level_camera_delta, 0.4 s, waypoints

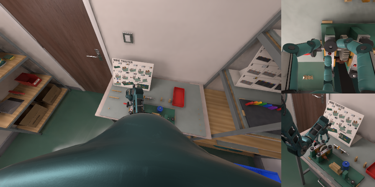R -75 786 374, 0 100 -1, 75 0 -66, 41, tips 0 -28 152, 26 15 152, -25 14 152. Base. Camera 912, 0 87 50, 100 0 0

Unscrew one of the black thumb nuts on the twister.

R500500516500500500499t500501500i499500500m500500500 B500500500
